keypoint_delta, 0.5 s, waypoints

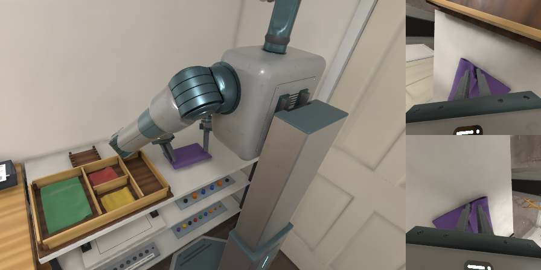R 119 833 1082, 6 88 -46, 11 -47 -88, 20. L -71 834 961, 46 86 -20, -80 50 34, 19. Base. Camera 855, 7 56 83, 99 -12 0

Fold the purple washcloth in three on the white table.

R495463530501499498500503505 L472464513501498499494503502
